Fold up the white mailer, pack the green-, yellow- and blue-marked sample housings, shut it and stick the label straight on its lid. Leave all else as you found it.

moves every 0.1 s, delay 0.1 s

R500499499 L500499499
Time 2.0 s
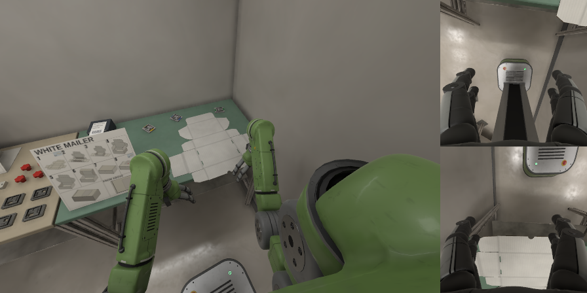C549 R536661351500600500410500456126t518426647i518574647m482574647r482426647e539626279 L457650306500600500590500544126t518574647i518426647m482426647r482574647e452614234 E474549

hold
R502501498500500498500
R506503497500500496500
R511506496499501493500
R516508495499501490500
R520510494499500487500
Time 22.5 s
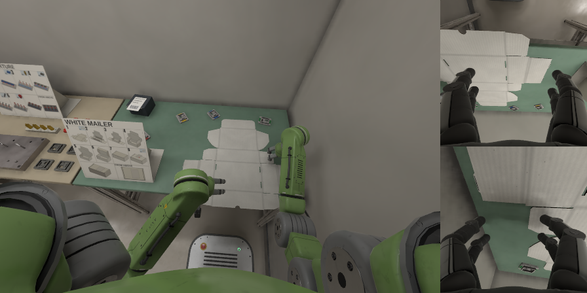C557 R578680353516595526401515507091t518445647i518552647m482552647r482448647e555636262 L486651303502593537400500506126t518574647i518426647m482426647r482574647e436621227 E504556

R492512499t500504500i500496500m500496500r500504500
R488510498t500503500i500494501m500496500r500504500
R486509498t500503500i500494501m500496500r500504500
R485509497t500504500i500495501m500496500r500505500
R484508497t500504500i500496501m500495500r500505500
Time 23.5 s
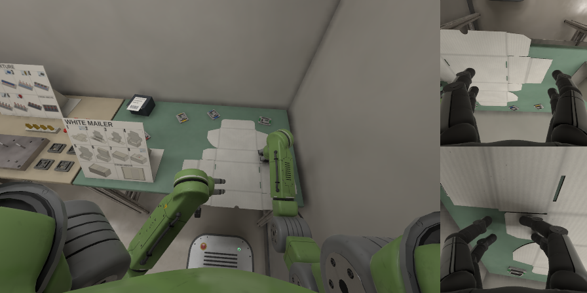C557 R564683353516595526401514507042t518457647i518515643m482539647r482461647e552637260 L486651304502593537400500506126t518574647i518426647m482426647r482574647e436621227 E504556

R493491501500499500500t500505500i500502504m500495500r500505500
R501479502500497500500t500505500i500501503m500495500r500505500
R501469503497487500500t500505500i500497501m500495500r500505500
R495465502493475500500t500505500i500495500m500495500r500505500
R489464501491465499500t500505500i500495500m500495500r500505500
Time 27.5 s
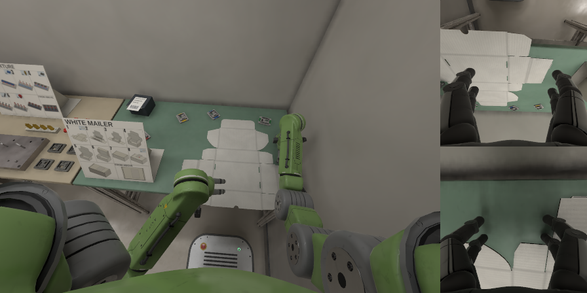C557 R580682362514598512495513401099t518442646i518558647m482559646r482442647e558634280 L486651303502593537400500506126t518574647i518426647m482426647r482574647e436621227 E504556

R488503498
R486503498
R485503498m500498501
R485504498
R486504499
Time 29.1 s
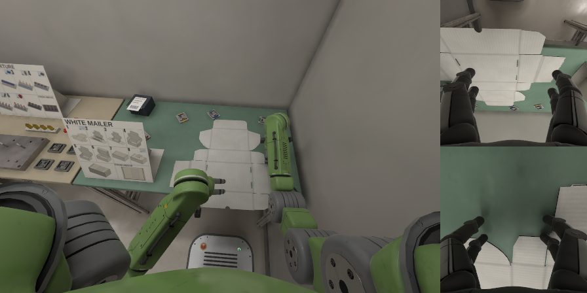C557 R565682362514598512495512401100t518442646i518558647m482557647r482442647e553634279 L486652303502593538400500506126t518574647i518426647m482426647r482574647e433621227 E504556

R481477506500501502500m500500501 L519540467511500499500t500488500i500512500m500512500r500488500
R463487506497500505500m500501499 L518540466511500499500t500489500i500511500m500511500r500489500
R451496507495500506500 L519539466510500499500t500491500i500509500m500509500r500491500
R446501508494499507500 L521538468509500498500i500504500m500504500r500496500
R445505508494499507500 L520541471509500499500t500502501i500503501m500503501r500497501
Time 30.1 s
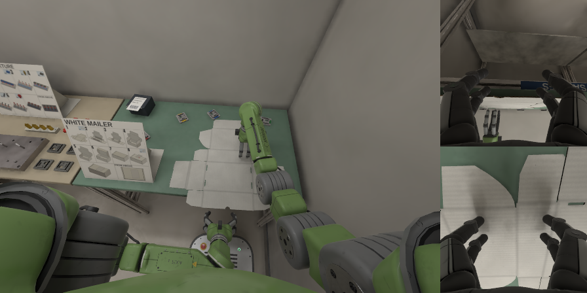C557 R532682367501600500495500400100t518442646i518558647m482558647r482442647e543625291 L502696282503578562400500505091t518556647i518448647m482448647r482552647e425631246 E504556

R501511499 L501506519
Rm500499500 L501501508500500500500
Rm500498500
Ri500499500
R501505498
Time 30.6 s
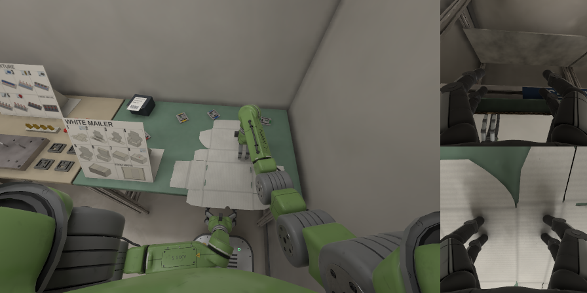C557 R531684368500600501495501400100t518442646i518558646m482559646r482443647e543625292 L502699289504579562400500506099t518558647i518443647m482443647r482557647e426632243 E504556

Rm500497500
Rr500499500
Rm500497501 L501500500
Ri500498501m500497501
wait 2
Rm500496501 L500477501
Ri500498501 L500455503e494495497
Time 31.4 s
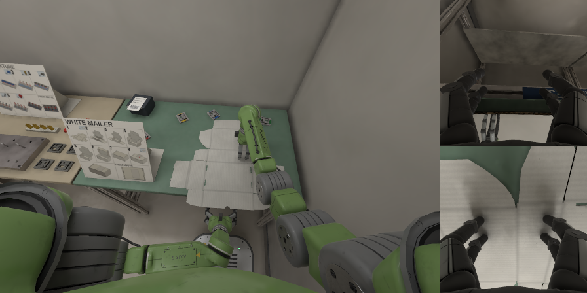C557 R531684368500600500495500400100t518442646i518558646m482558646r482443647e543625292 L502696289504579562400500506099t518558647i518443647m482443647r482557647e425631243 E504556

Re500503498 L500444505e495501496
Re500501498 L501444508e501505495
Ri500498501e500500498 L502446513e508504494
Rm500496501 L503448519e515501493
L502451524e520499492
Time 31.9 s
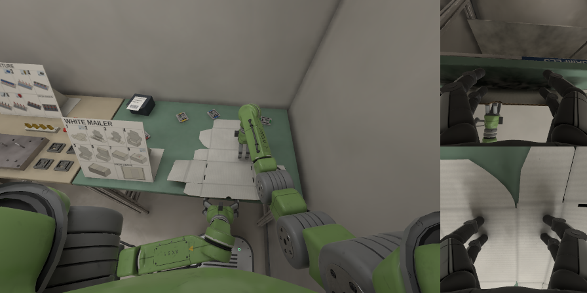C557 R531684368500600500495500400100t518442646i518558647m482558647r482442647e543624292 L503668295504579561400501506099t518558647i518443647m482443647r482557647e426631240 E504556

L502452528r500501500e525500494
Ri500497501 L502456533m500499500
Rm500496501 L502460537
L503464542m500499499r500501499
L503472539
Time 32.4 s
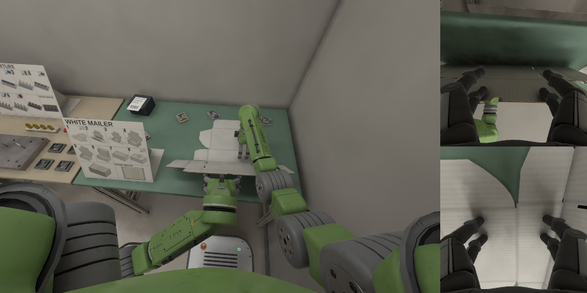C557 R531684368500600500495500400099t518442646i518557647m482558647r482442647e543624293 L503647312504579561400500506099t518558647i518443647m482442647r482558647e442632240 E504556

L502492511
Ri500500499 L500511480r500499500
Ri500502499r500501500 L499521460
Rm500500501 L497522453m500497500
Rm500501500 L497517451
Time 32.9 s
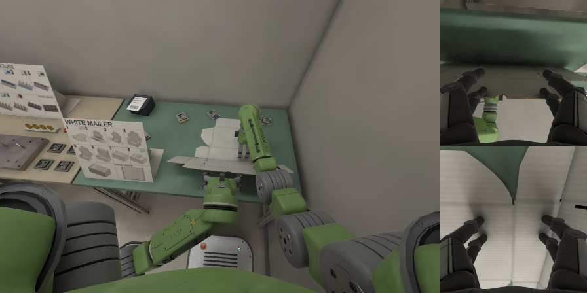C557 R531684368500600500495500400098t518442646i518557647m482555647r482442647e543624293 L503651304504578562400500506099t518558647i518443647m482442646r482558646e435631239 E504556

R501503497e500503496 L494509456499502501500e475499510
R507490498m500502500e503504496 L483490484493512508500e490499496
R513475498501500500500m500502500r500501500e505501498 L472472515487524516500m500501500e511496478
R516465503501500501500 L465467532485532519500e530496473
R518467506500500502500 L464473534486535518500
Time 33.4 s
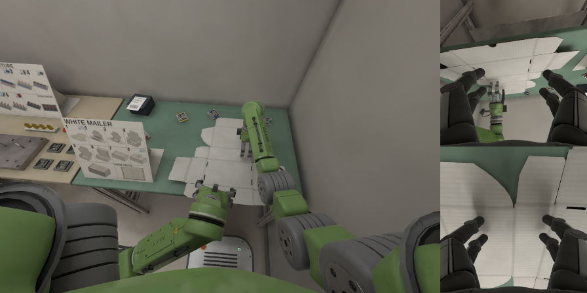C557 R535676368499600501495500400099t518442646i518557646m482556647r482443646e545623291 L493644300505587549407486535099t518558647i518443647m482442646r482557646e434629233 E504556

R518473512499500504500 L463491534487536515500
R518477518498500505500 L463509533488537512500
R518479522498500506500 L461520535488539509500
R519478525498500506500e508484515 L459526537486542509500e522491532
R520476526499500507500 L457529538486544508500
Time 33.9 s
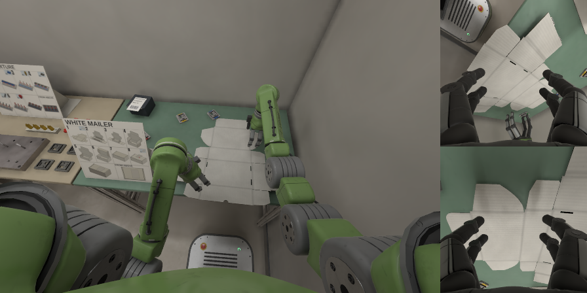C557 R544664377490599498495497400099t518442646i518557646m482557647r482443646e551613303 L473649318511597520456487589099t518558647i518443647m482442646r482557646e451627240 E504556

R520476527498500507500e517461531 L457530537486544508500
R516483523499500506500e510471518 L463532531489536507500e501487544
R508500513e507480516 L477538518494520504500e499499521
R502515504e502492505 L487544506499506501500e499516504
R500517500m500501500e500496503 L491544501502500499500e500515498
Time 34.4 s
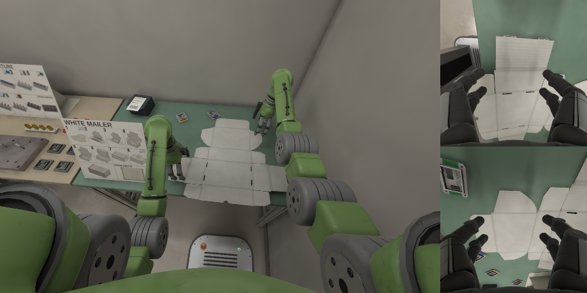C557 R550661387482598496495495400099t518442646i518557646m482557647r482443646e556600312 L457667330509600498506502600099t518558647i518443647m482442646r482557646e452625256 E504556

R499519498 L492542498
R499519498e500500501 L494536498501500500500e499523497
R499521497 L498529499
R500521497 L500524499
R500515498 L502518498t500500499
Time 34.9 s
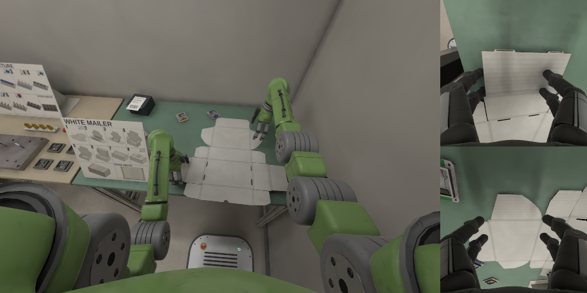C557 R550671387482598496496495400099t518442646i518557646m482557647r482443646e556601312 L454683331510599499506500600099t518558647i518443647m482442646r482557646e452632255 E504556

R500507498 L501511497500499500500
R500502499
hold
Lt500498501
L501509497
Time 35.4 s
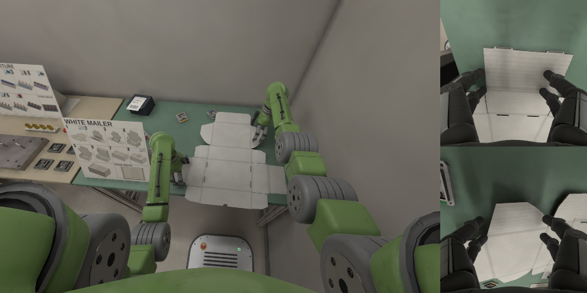C557 R550673387482598496495495400099t518442646i518557646m482557647r482442646e556601313 L454684331509600501505499600099t518558646i518443646m482442646r482557646e452633255 E504556

R502503499501501500500 L501505497
R506508498503504500500 L501498497498500498500
R507513497503505500500 L500496504498502498500i500499500
R505513497 L500496514499504499500t500498501
R502513498 L500502515500504500500t500500501
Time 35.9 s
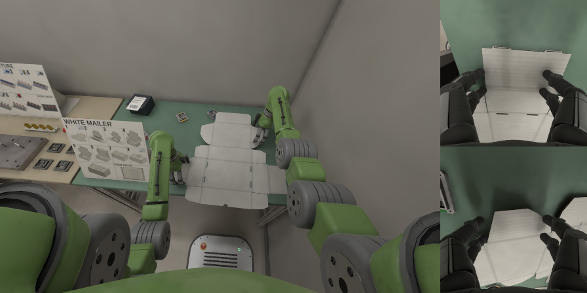C557 R552678386482598500491498400099t518442646i518557646m482557647r482443646e557606310 L454683333511599499508500600098t518557647i518442647m482442646r482557646e452632258 E504556

R500514498 L500509507t500501500
R500510498 L499510500500501500500i500501500
L499510497
R499502499 Lt500503499i500504501
Li500504502
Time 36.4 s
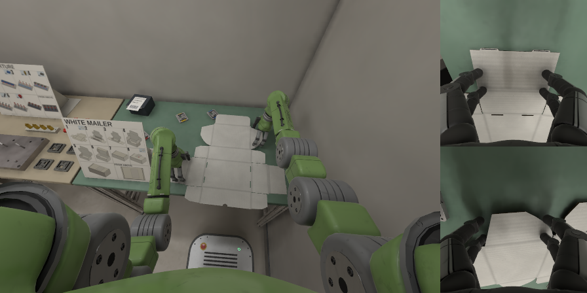C557 R552682387482598500490498400099t518442646i518557646m482558647r482442646e557606312 L454683337510600499510500599100t518556647i518440645m482442646r482557646e451632261 E504556

Li500505502
Lt500504500
Li500507502
R499499498499500499500m500499499 Li500507503
R499499495497500500500r500502501 Lt501505500i500508503
R499498494496500500500 Li500508503
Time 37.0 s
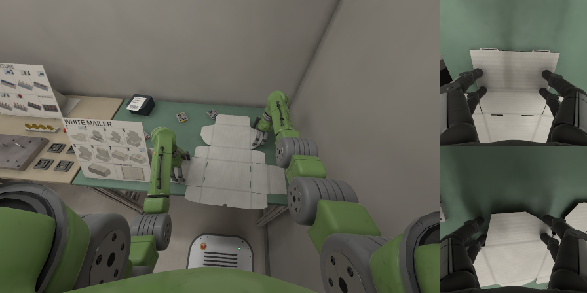C557 R552682386482598499491497400099t518442646i518557646m482557646r482441646e557605312 L454683337509600499510500600101t518557646i518440646m482442646r482557646e451632262 E504556

R499498493496500500500m500501500r500504501
R498493493498500500500 Li500509502
R498487492501500500500r500507501 Li500510502
R497483491503500500500r500508501 Lt500503501i500511503
R497482491504500499500r500509501
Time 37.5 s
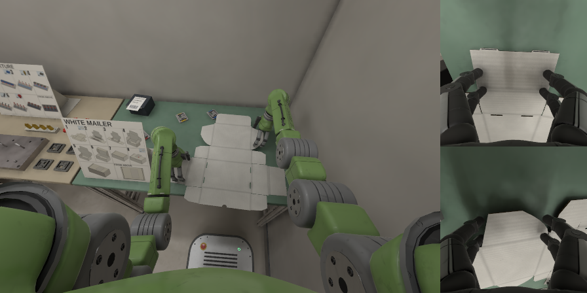C557 R552678383482598497490495401099t518442646i518557646m482558646r482438646e557609307 L454683336509600498511501599102t518558646i518440646m482442646r482557646e451632261 E504556

R496483491504500499500r500511501 Li500511502
R496484492503500500500r500511502 Li500512502
R497490494502500500500 Lt501502500
R498496498r500508501 Li500512502
Rr500506501 Li500512502
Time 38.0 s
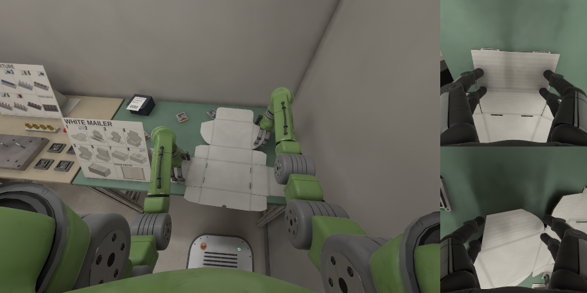C557 R552671380483598504488502401099t518442646i518557646m482558646r482444647e556614302 L454683337509600499511500599102t518559647i518441647m482442646r482557646e451632262 E504556

R499500501499499500500r500505501 Lt501501499
R499500500r500504501 Li500513502
Rr500503501 Lt501500499
R499499498501500500500 Lt501500500i500514502
R499490491503501499500r500502501
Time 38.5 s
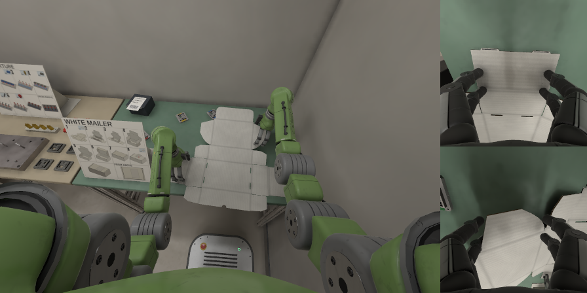C557 R552671380483598503489501401099t518442646i518557646m482558646r482445647e556614301 L454683337509600498511501599103t518559646i518440646m482442646r482557646e451632262 E504556

R499480482506503499500 Lt501499501i500515502
R497472473508503499500r500502500
R495468466509502499500 Li500516502
R493467459510501499500 Lt501498501i500516502
R492469454510501499500 Lt501497501i500517502
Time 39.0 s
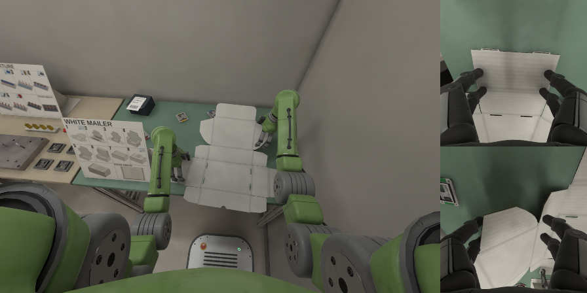C557 R551658368485597518484515402099t518442646i518557646m482558646r482441646e554623282 L454683337509600498511501599103t519560646i518441646m482442646r482557646e451632262 E504556

R491477449509501499500
R490486445507501499500 Lt501496501
R489495444505501499500r500508502 Li500517502
R489501445503500499500r500510502 Lt501495501
R491507445r500510502
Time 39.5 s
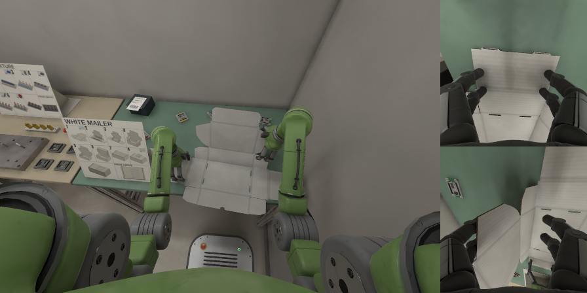C556 R547648342488593534482532407099t518442646i518557646m482558646r482440646e551630253 L454683337509600498512501599102t519560646i518442646m482442646r482557646e451632263 E504556

R492512445498499500500
R493518447494499501500 Lt500494501i500517503
R493523448491498501500 Lt500493501
R493529451490498501500r500502501e499501459
R493533455489498501500r500502501e500502463 Le500505495
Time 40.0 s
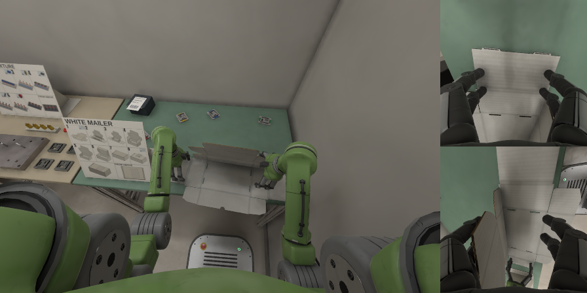C556 R544656314487595528483526405099t518442646i518557646m482558646r482446647e551632226 L454683337509600498511501599101t518559647i518442647m482442646r482557646e452632263 E504556

R495539463489498501500r500501500
R497543472489498501500r500501500 Lt501493500i500517502
R499540484490498501500r500500501 Lt501493501
R500532494492499501500r500501500 Li500517502
R500520500r500503501 Lt500495501
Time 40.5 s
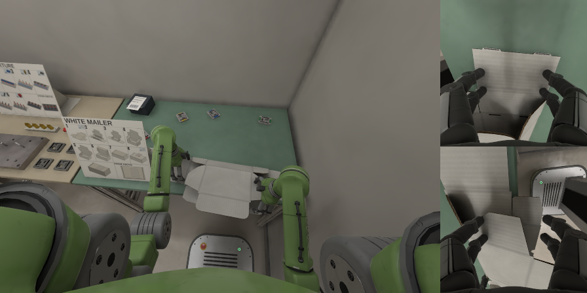C556 R542674299484598512486510401099t518442646i518557646m482558646r482441647e550633218 L454682337509600498511501599098t519557647i518443647m482442646r482557646e452631263 E504556

Rr500506501
hold
Rr500506501
hold
Rr500507501 Lt499496500
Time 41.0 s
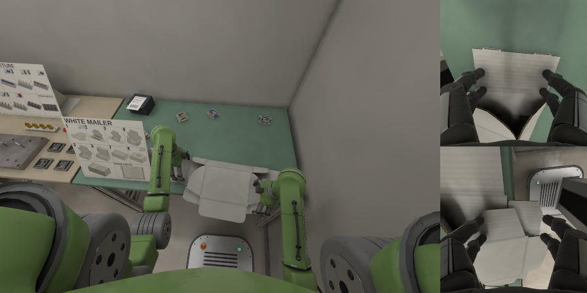C556 R542677298483598511486509401099t518442646i518557646m482558646r482440646e550633218 L454682337509600498511501599098t519557647i518443647m482442646r482557646e452631263 E504556

hold
hold
Rr500507501
Rr500507501
Rr500507502 Lt500497501
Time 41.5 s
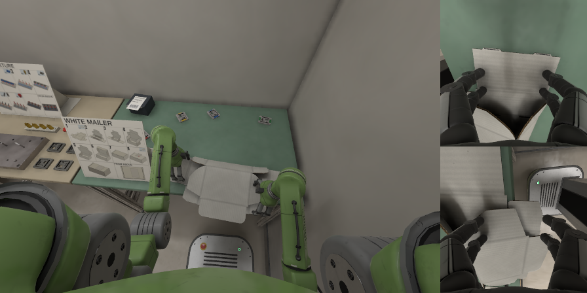C556 R542677298484598511486508401099t518442646i518557646m482558646r482442646e550633218 L454682337509600498510501599098t518557646i518443647m482442646r482557646e452631263 E504556

hold
hold
Li500516501
hold
L502510499
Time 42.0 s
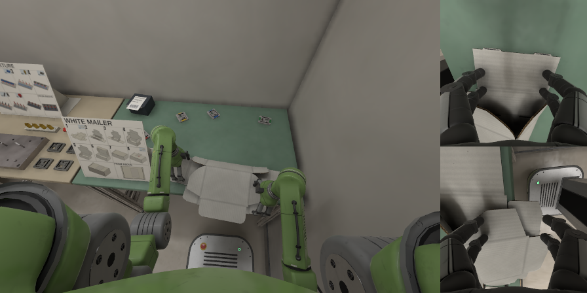C556 R542677298484598511486508401099t518442646i518557646m482558646r482443647e550633218 L454682337509600498510501599098t518557647i518443647m482442646r482557646e452631263 E504556

Lt500497501i500515502
hold
hold
Rr500505501 Lt500498500
hold
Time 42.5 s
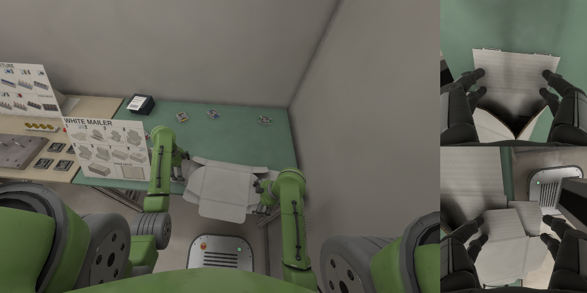C556 R542677298484598511486508401099t518442646i518557646m482558646r482443647e550633218 L454682337509600499510500599098t518557647i518443646m482442646r482557646e452632263 E504556

hold
hold
Lt500499500
Rr500504500
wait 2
Lt500499501
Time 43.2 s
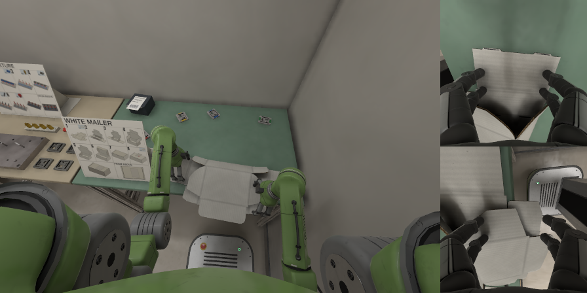C556 R542677298484598510486508401099t518442646i518557646m482558646r482443646e550633218 L454682337509600498510501599098t518557646i518443646m482442646r482557646e452631263 E504556

Rr500503501
Li500515503
hold
hold
R500499503 Lt500500501i500514502
R500496503r500503501 Lt500500501
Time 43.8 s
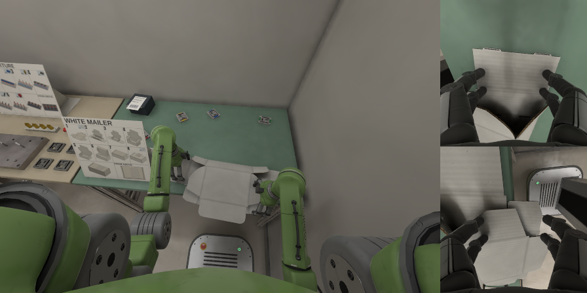C556 R542677298484598510486508401099t518442646i518557646m482558646r482443646e550633218 L454682337509600498510501599098t518557647i518443647m482442646r482557646e452631263 E504556

Rr500502501 Lt500501500
R499499502
hold
Rr500501500
Li500513502
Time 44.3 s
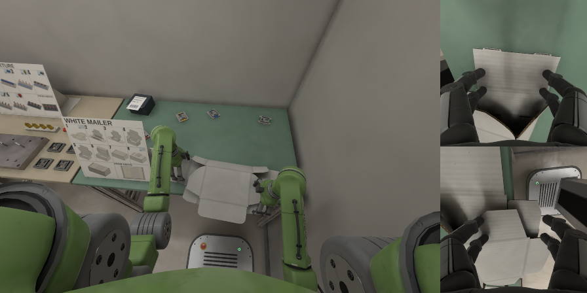C556 R542675298484598510486508401099t518442646i518557646m482558646r482444647e550633218 L454682337509600498510501599098t518557647i518443647m482442646r482557646e452631263 E504556

hold
Rr500500501
Rr500499500 Li500513501
Lt500501499
Li500512501
hold
Rr500498499 Li500512502
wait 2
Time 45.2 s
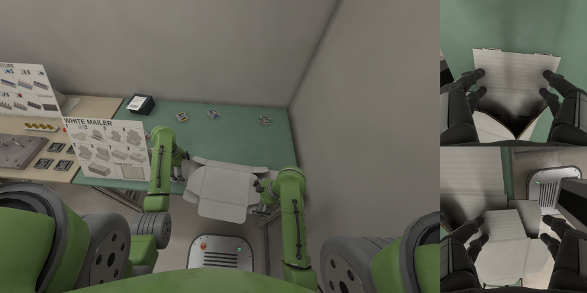C556 R542675298484598510486508401099t518442646i518557646m482558646r482444646e550633219 L454682337509600498510501599098t518557646i518443646m482442646r482557646e452631263 E504556

Rr500498500 Lt500501501
R500501502
Rr500497500 Li500511502
Li500511503
hold
hold
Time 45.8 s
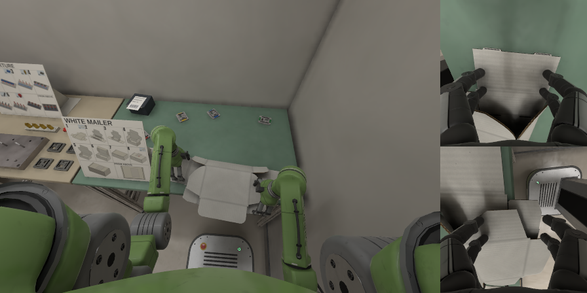C556 R542675298484598510486508401099t518442646i518557646m482558646r482443646e550633219 L454682337509600498510501599098t519557647i518443646m482442646r482557646e452631263 E504556

hold
hold
Rr500497500
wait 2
Rr500496500
Lt499502500
Li500510501
hold
R499498501r500497500
R494481496503503499500 Lt500502500
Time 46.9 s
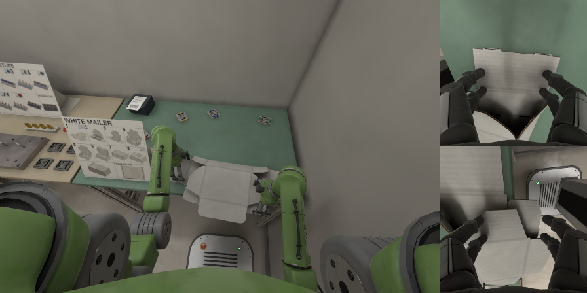C556 R542675298484598510486508401099t518442646i518557646m482558646r482442647e550632219 L454682337509600498510501599098t518557647i518443646m482442646r482557646e452631263 E504556

R491462494508506499500
R495450505510505499500r500501500 Li500510502
R501448521509503498500r500502500
R505453538509502498500r500503500 Lt500502500
R507460549508501499500 Li500509502
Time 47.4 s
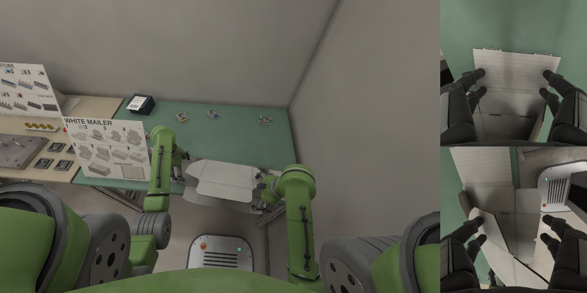C556 R541654303487596525479522405099t518442646i518557646m482558646r482441647e552627221 L454682337509600498510501599098t518558647i518444646m482442646r482557646e452631263 E504556

R512465553507501499500
R515467547506502499500 Li500509502
R512463523502505498500
R505460498497510498500e500471510 Le500505496
R492474481492521501500e501474496 Le500506496
